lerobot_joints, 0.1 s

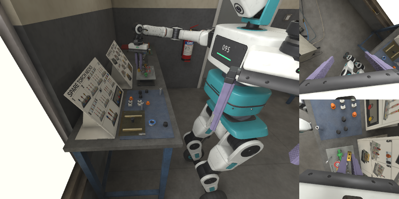R joints 80 64 -71 86 -95 100 -48, 484 -425 147, 0 0 -100, 93 -36 0, 15. L joints 155 78 -119 116 -62 115 -89, 306 378 323, 0 0 -100, 76 -65 0, 128. Torso joints 374. Base. Camera 532 523 542, -11 -80 -59, -99 13 1
{"right_j1.pos": 80.4, "right_j2.pos": 64.2, "right_j3.pos": -71.1, "right_j4.pos": 86.1, "right_j5.pos": -94.7, "right_j6.pos": 100.0, "right_j7.pos": -48.2, "right_grip.pos": 12, "left_j1.pos": 154.7, "left_j2.pos": 77.9, "left_j3.pos": -118.8, "left_j4.pos": 116.3, "left_j5.pos": -62.3, "left_j6.pos": 115.3, "left_j7.pos": -89.4, "left_grip.pos": 100, "t1.pos": 374.2, "forward.pos": 0.0, "left.pos": 0.0, "turn_left.pos": 0.0}

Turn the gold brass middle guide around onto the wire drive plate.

{"right_j1.pos": 79.9, "right_j2.pos": 66.3, "right_j3.pos": -70.6, "right_j4.pos": 86.2, "right_j5.pos": -94.6, "right_j6.pos": 99.9, "right_j7.pos": -41.1, "right_grip.pos": 7, "left_j1.pos": 154.8, "left_j2.pos": 77.9, "left_j3.pos": -118.7, "left_j4.pos": 116.3, "left_j5.pos": -62.3, "left_j6.pos": 115.3, "left_j7.pos": -89.4, "left_grip.pos": 100, "t1.pos": 374.3, "forward.pos": 0.0, "left.pos": 0.0, "turn_left.pos": 0.0}
